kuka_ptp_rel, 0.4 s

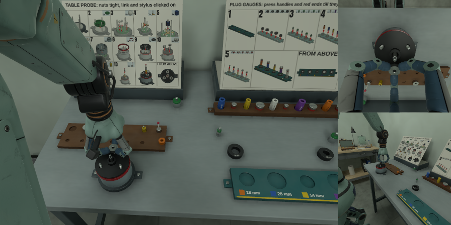R joints -9 10 125 -2 37 -50, 360 56 966, 0 0 -100, 50 87 0, 20, tips 0 -18 132, 15 9 132, -16 8 132. Torso joints 280. Base. Camera 27 -127 1467, 69 6 -72, 6 -100 -2

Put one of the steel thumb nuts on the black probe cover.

PTP_REL {A1 -0.14, A2 0.91, A3 0.47, A4 -0.11, A5 -1.40, A6 0.26}
GRIP(5.1)
SET_index({index_x -0.3, index_y -1.6, index_z -0.1})
SET_middle({middle_x 1.7, middle_y 0.6, middle_z -0.2})
